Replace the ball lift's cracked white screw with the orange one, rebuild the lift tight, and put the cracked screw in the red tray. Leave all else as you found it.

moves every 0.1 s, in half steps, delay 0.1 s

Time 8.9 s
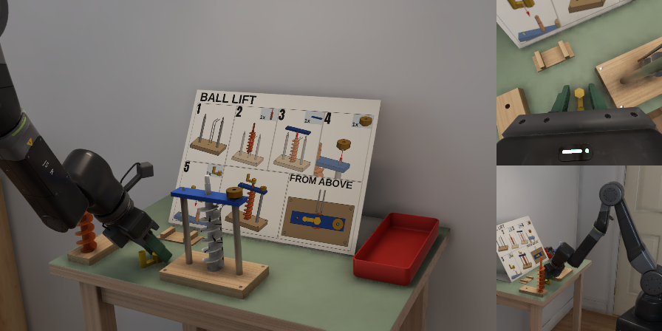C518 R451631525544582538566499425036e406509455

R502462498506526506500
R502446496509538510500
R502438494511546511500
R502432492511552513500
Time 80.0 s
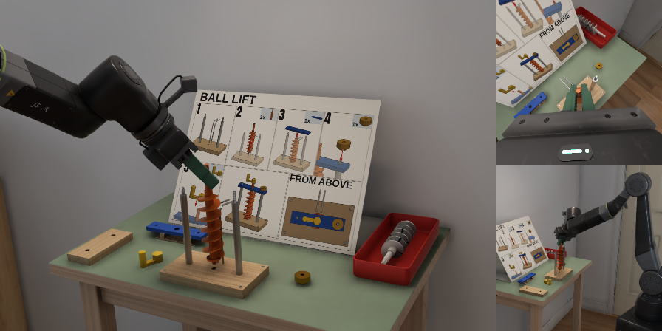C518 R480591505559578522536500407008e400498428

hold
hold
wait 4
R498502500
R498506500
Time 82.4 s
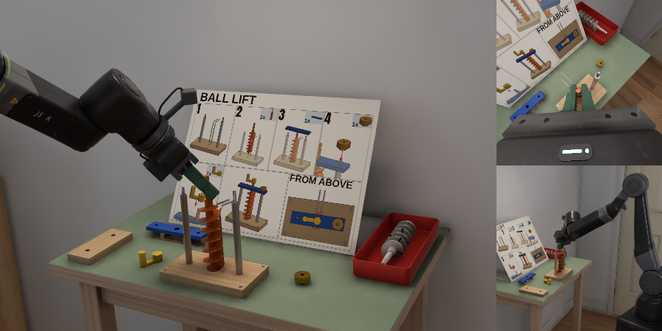C518 R480595505559578522536499407008e401499431

hold
hold
R500498498
hold
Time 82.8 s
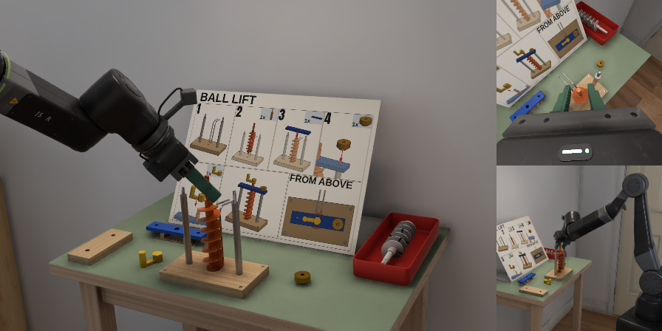C518 R479595505559578522536499407032e401499431

hold
hold
hold
R500496498500502500512
R498478498502510502500
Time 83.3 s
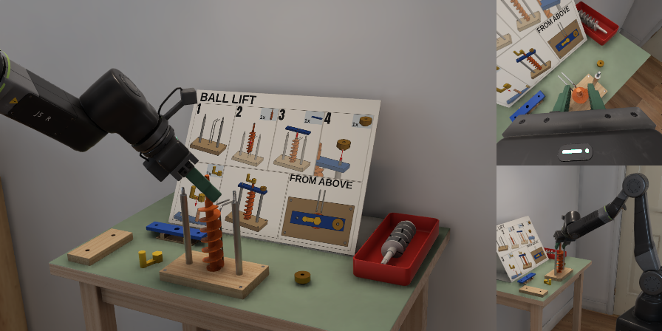C518 R480595505559578522536499407032e401499431

R488460501502520506500
R458458508501534512500
R431470522501548516500
R418500536501548514500
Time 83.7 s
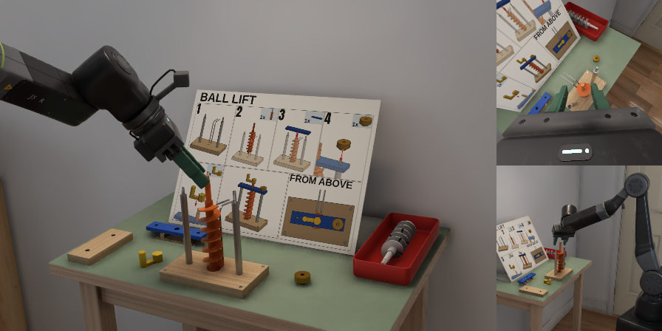C518 R474587507557581511516502401044e398498430

R422528548499542514500
R448538569499540514500
R475538587501538512500
R489542595501536510500
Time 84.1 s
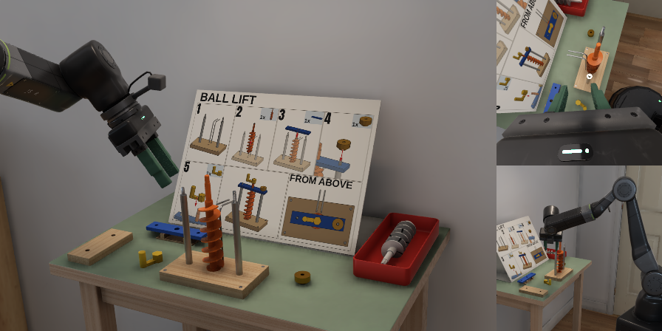C518 R460593520549587494483502401044e397503444

R495546592501532510500
R497558584503528510500
R496570572502526508500
R497580552500520506500
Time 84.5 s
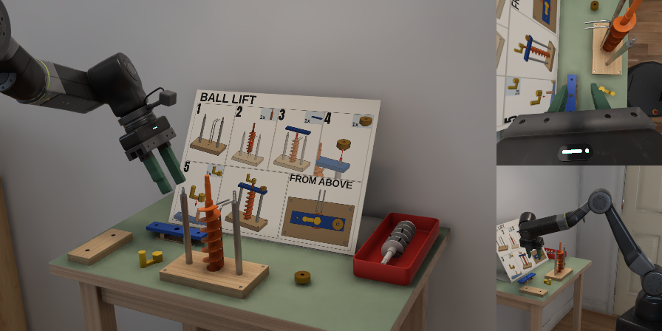C518 R459605540540590483460501408044e402517468

R498582536500512504500
R499568518502506502500
R500546504
R500522498
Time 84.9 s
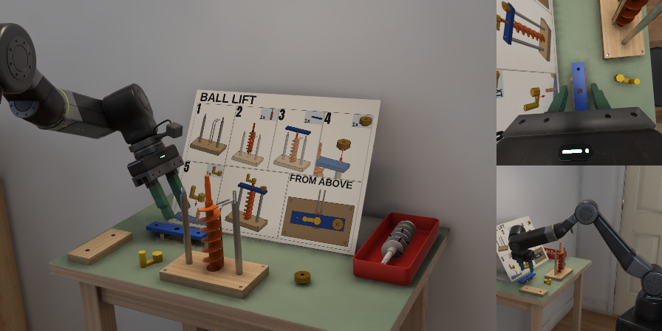C518 R458621547536591480452500412044e404530481

hold
hold
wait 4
R502498496
hold
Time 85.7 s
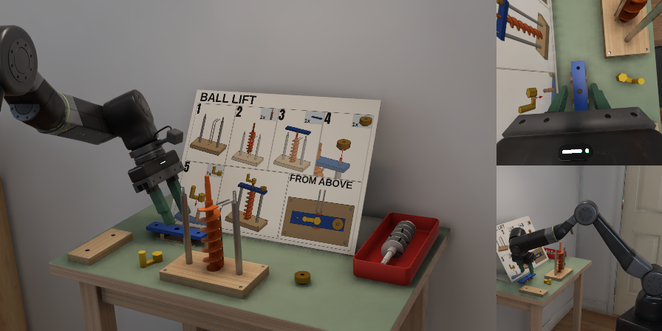C518 R458623547536591480452500412044e404531482

hold
hold
R500514498
R500532498
R500536498
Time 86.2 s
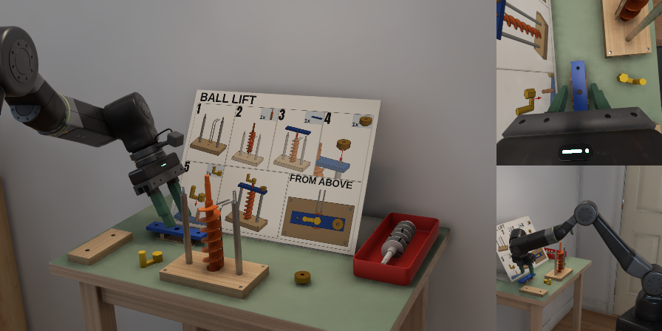C518 R458626547536591480452500412044e405531482

R500528498
R500516498
hold
hold
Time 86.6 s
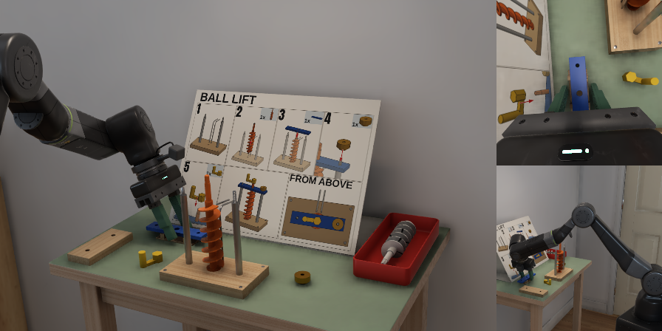C518 R458631547536591480452500412044e405534484

R500496498500502500460
R500498498500502500460
R500498498500500500460
hold
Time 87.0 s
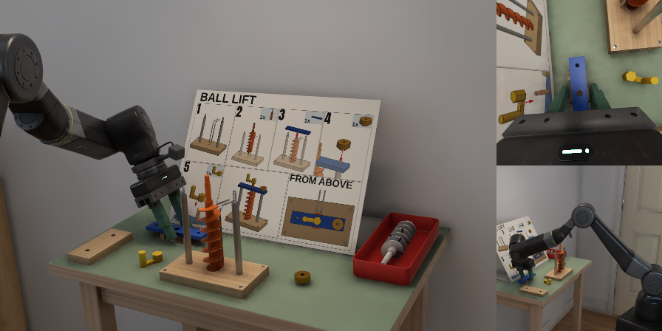C518 R458631547536591480451500413044e405534484

hold
R500498498502500500471
hold
hold
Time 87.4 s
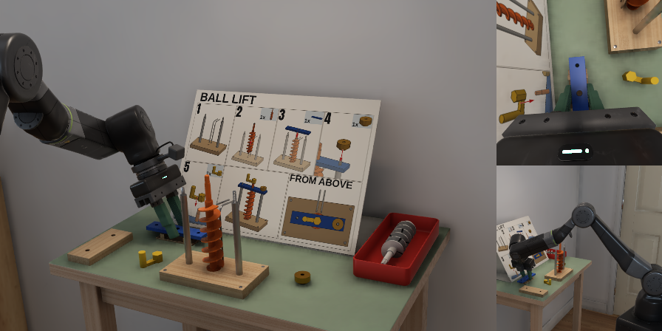C518 R458631547536591480452500412029e405534484

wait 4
R502478496
R502454494
R503430490
R507416484
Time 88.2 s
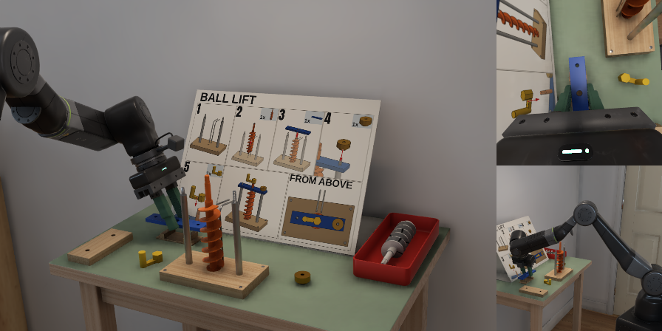C518 R459624547536591481452501412029e405531482

R513408473
R516408463
R521414453498500500500
R525422443
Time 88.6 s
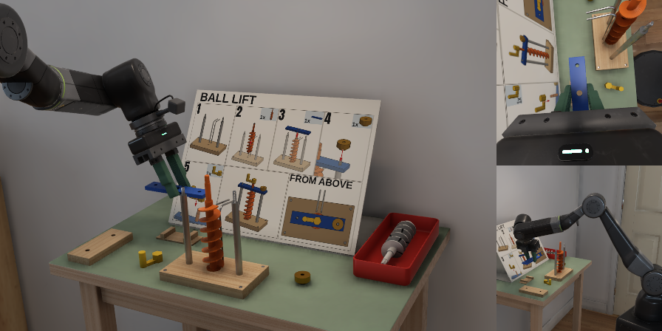C518 R462605540536591481452501412029e404522474

R530432434
R534438428
R536446422500500500500
R538452420
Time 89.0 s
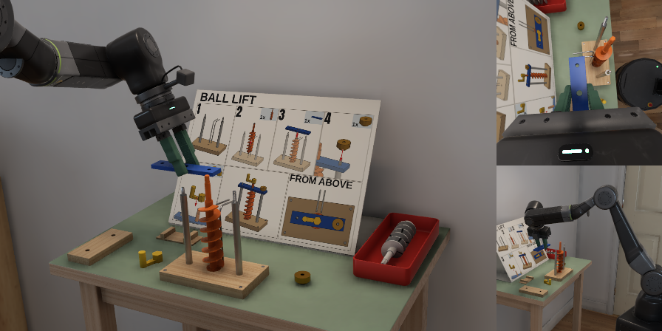C518 R469590526536591480452500412029e405513461

R538456418
R538462420
R532480430
R525498445
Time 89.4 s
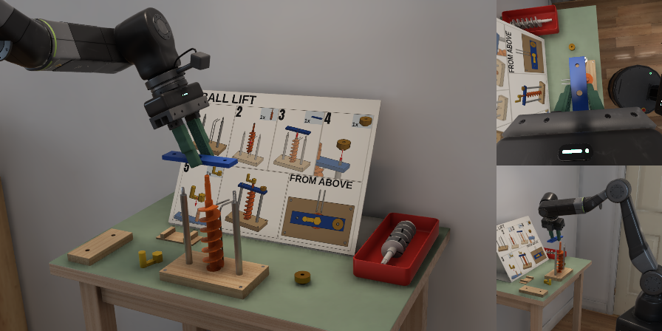C518 R477582509536591481452500412029e406506447

R514512469
R503518490
R498514498
hold
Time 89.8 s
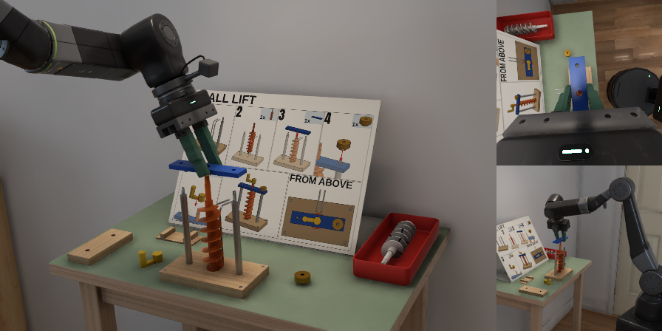C518 R479585503536591480452500412029e407504444

hold
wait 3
R498500500
hold
hold
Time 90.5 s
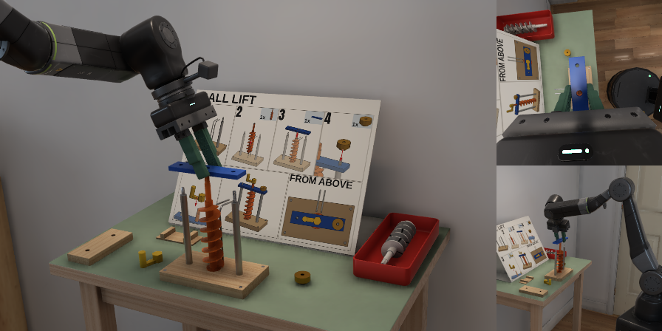C518 R479585503536591480452500412029e407504444

hold
R498500496
R498504498
R500508498
R500510498
R500510498
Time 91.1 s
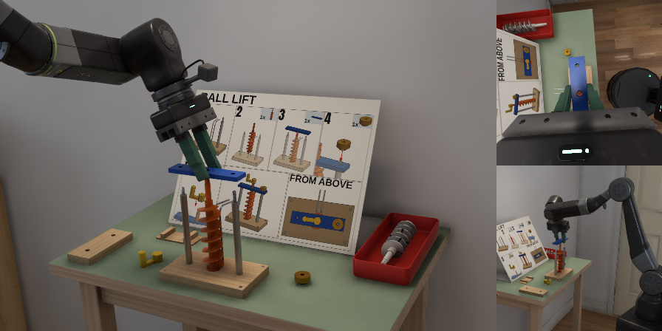C518 R479586503536591480452500412029e407504444

R498510498
R498508498
R498508498
R500510498
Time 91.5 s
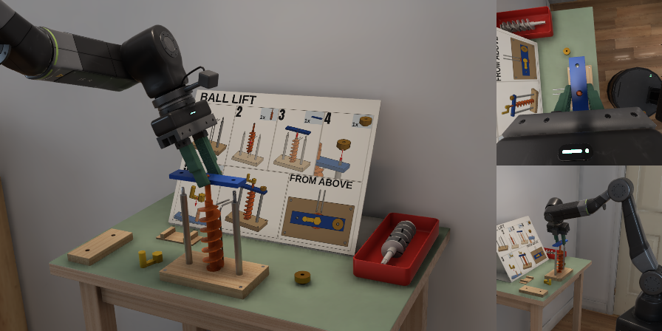C518 R479589503536591480452500412029e407505445

R500510498
R498510496
R498508496
R500508498
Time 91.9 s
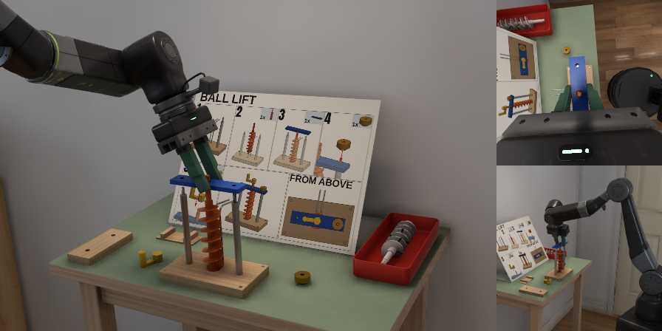C518 R479592503536591480452500412029e408505445

R500510498
R500510498
R498510498
R498510498
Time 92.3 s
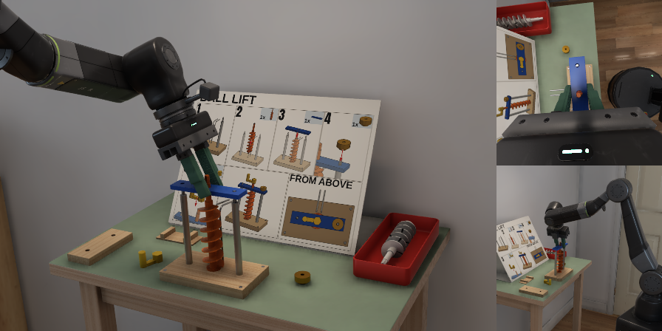C518 R479594503536591480452500412029e408506446

R500510498
R500510498
R498508498
hold
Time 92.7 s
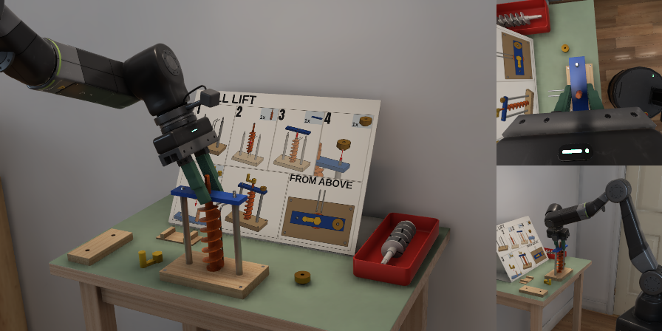C518 R479597503536591480452500412029e408506447

hold
R500500498500500500515
hold
hold
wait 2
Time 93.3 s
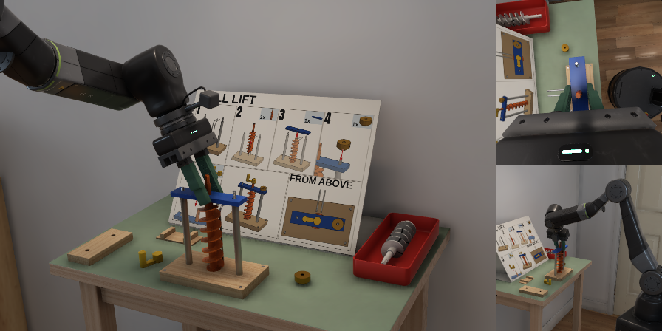C518 R479597503536591480452500412035e408506447

hold
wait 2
R500478498500494504500
R504456498502486508500
R522440495503476514500
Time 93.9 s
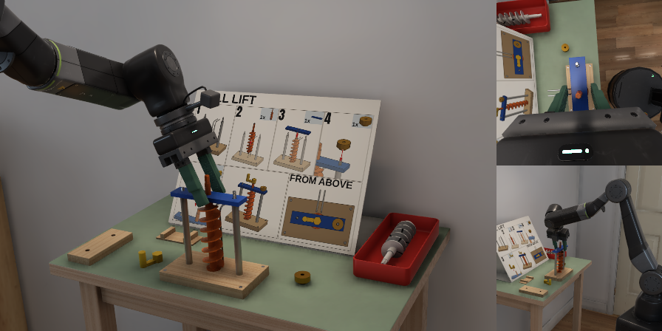C518 R479595503535591481454499411044e408506447

R544438490503468518500
R567468486503466520500
R581506482503466520500
R585534481501470516500
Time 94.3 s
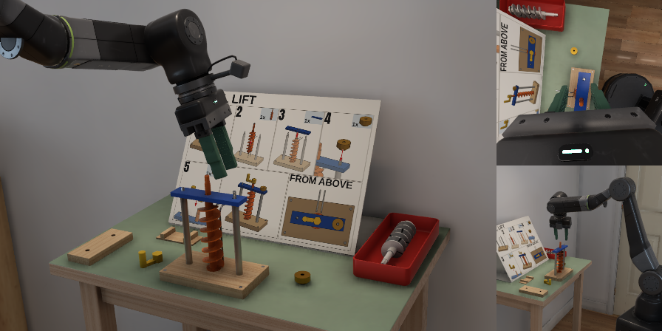C518 R488585502527596490474497403044e412505442

R581550482501474514500
R571564484503474514500
R561572487503474514500
R547580489503474514500
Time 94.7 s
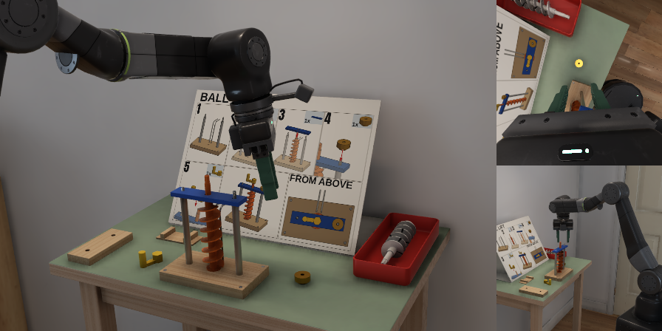C518 R506596498516599496496496400044e426512447

R536588490503474514500
R524590493503476512500
R514584497503478512500
R504564498500482508500
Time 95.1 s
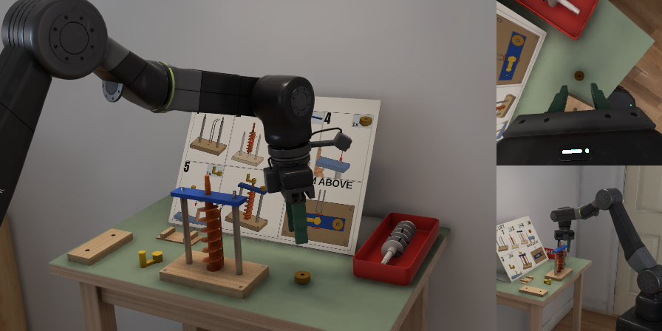C518 R515615496505600499516499401044e439521451

R500542498500488506500
R498520498
hold
hold
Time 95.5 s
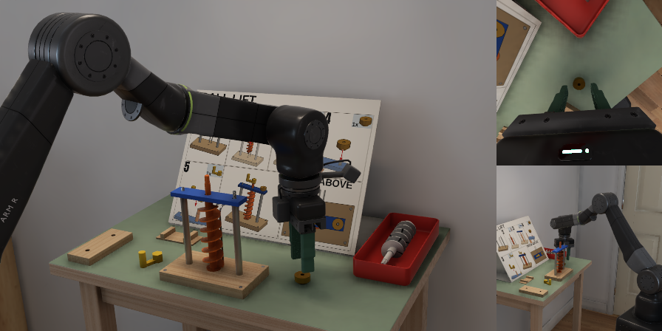C518 R516626496500600500525500403044e444526454

hold
R498498500
hold
R498498500
R498498500
hold
R498498500
hold
R498500500
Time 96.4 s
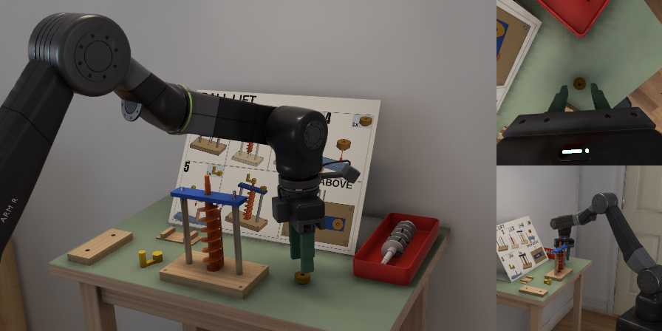C518 R516626496500600500525500403044e444526454

R498512498
R498526498
R500528498
R500522500
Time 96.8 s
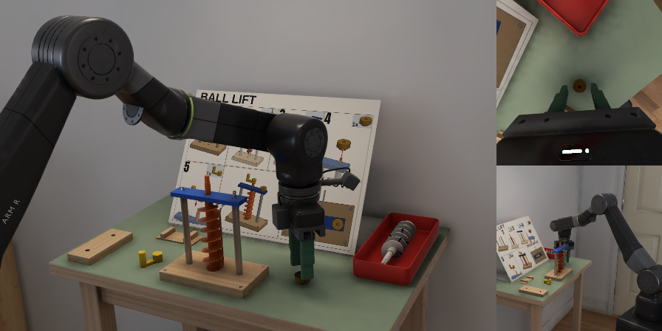C518 R516630496500600500525500403044e445527454

R498514500
hold
R498498498
R498496498500500500460
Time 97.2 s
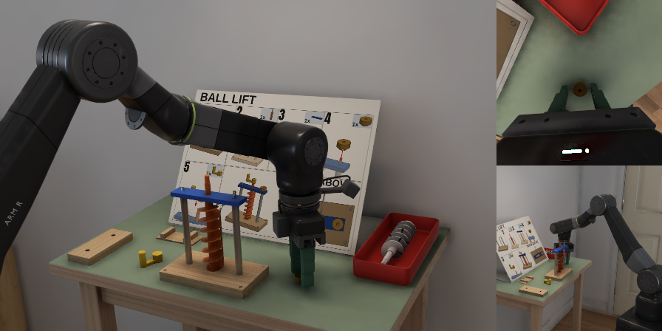C518 R516632496500600500525500403044e446528455

R498498498500500500460
R498498500500500500460
R500498500500500500460
hold
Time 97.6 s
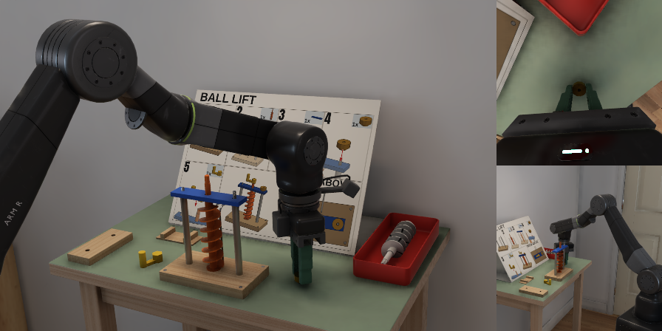C518 R516632496500600500525500403025e445528455

R498498498
hold
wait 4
R498476498500498500500
R498450498500494500500
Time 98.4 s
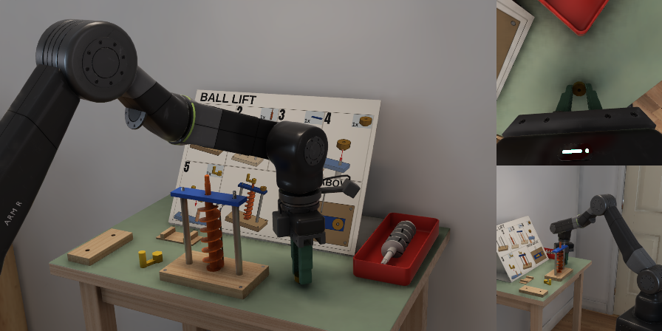C518 R516632496500600500525500403025e445528455

R492424500500492498500
R486406501500490498500
R476398501500488500500
R468400502500488502500
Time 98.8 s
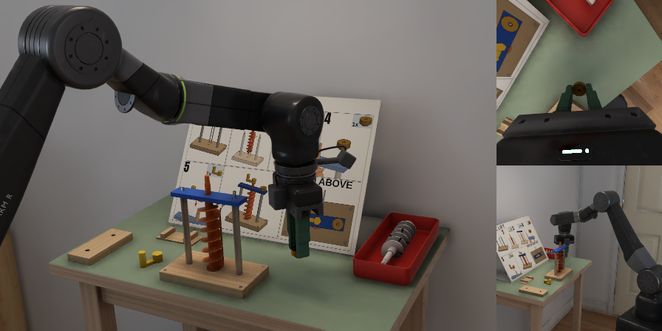C518 R514617496501600500531500405025e441522452

R456404502500488500500
R444410501500488500500
R430418502500488500500
R424430504500488502500
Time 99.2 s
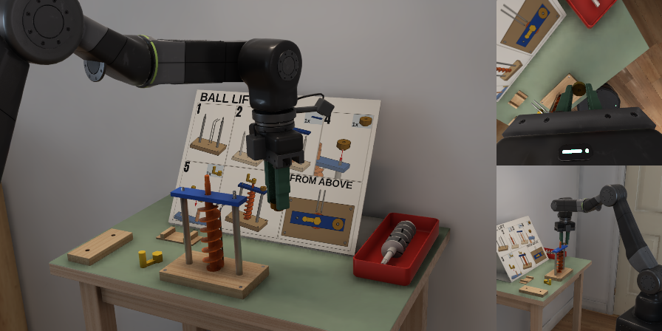C518 R505596497501600500540500408025e430513446

R428454504500488502500
R440478503500488500500
R464502502500492500500
R488518499
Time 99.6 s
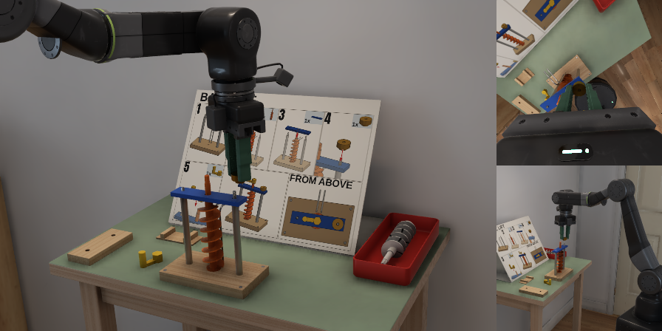C518 R490585498501600500548500412025e419506441

R498516498
hold
hold
hold
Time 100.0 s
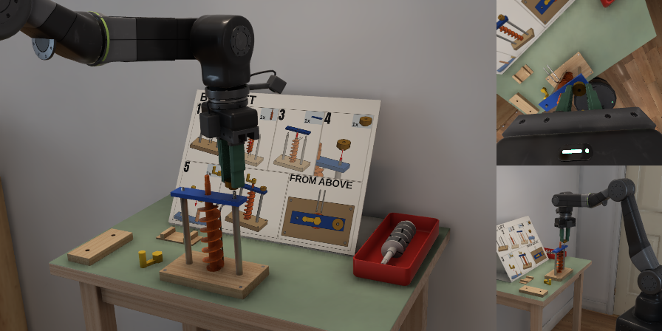C518 R488588498500600500549500413025e419506441

hold
hold
R500498498
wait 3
R500502498
R500506498
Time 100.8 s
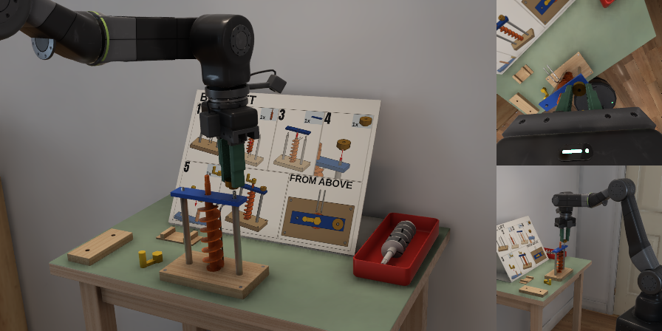C518 R489588498500600500549500413025e419506441

R500508498
R498510498
R498510498
R498510498
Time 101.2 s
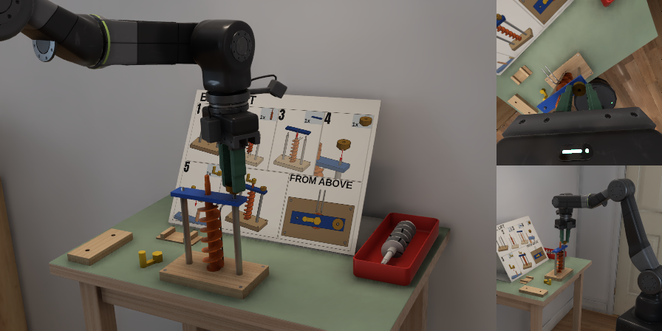C518 R489591498500600500549500413025e419507441

R498506498
R498502498
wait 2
R498500498500544500500
R498500498500590500500
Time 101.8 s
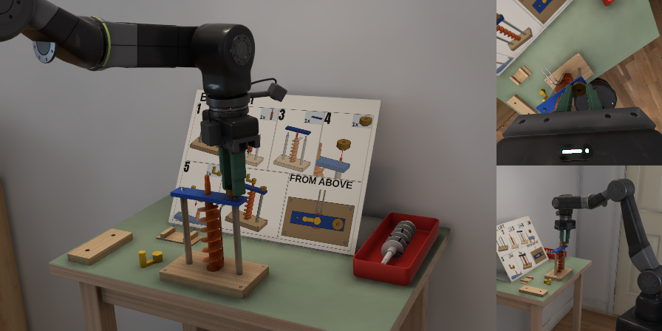C518 R489592498500600500549500413025e419507441

R498500498500604502500
R498500498500606502500
R498500498500606502500
R498500498500606502500
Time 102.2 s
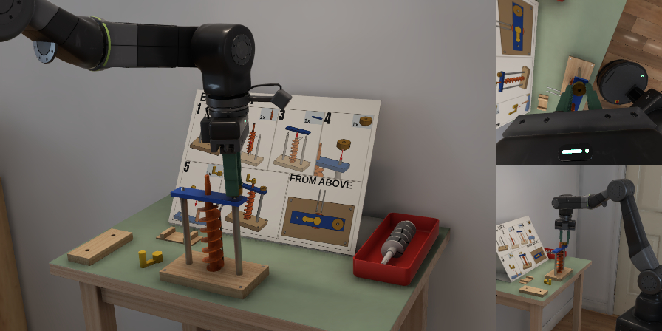C518 R489592498500600500477500403025e419507441

R498500498500606502500
R498500498500606500500
R498500496500606502500
R498500496500606502500
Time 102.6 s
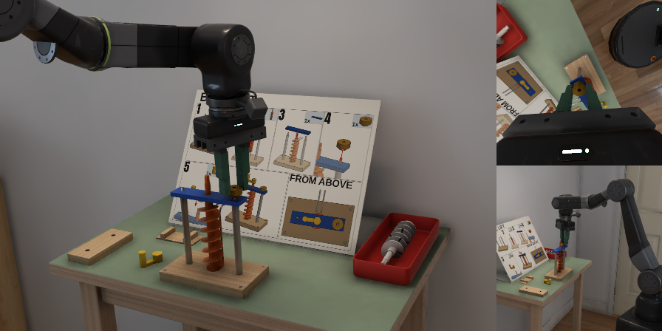C518 R489592498501600500414501449025e419507442

R498500496500608502500
R498500496500608502500
R498500496500606502500
R498500496500606502500
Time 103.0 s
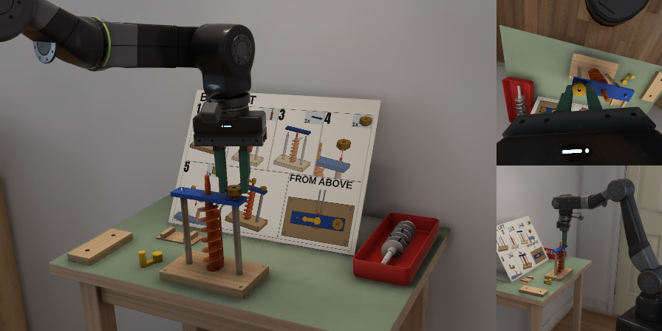C518 R489592498500600500404500528025e419507441

R498500496500606502500
R498500496500606502500
R498500498500606502500
R496500498502606502500
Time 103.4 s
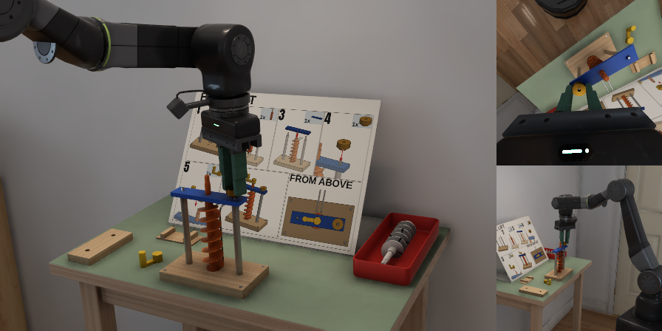C518 R489592498501600500454501589025e419507442

R496500498502606502500
R498500498502606502500
R498500498502608502500
R498500498500608502500
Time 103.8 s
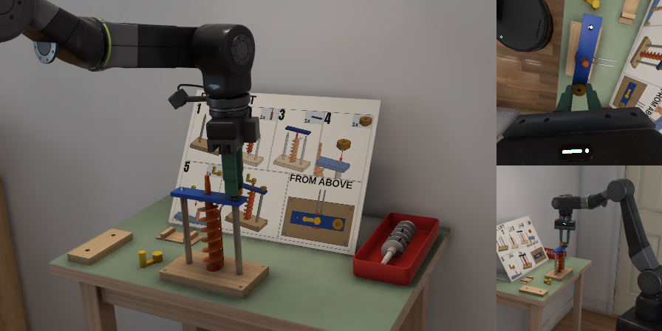C518 R489592498500600500533500594025e420507442

R498500498500606500500
R498500498502606500500
R498500498502606502500
R498498498500606500500
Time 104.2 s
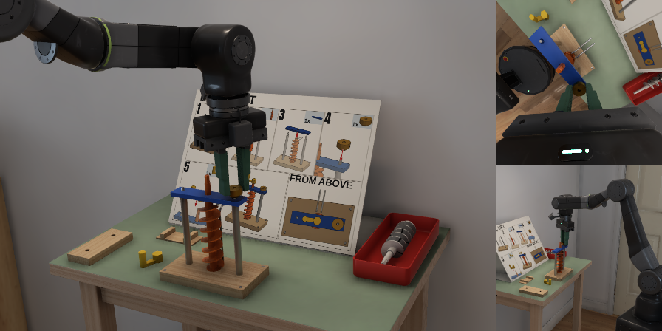C518 R489592498500600500592500540025e420507442

R498498498500606500500
R498498498500600502500
R498498498500562500500
hold
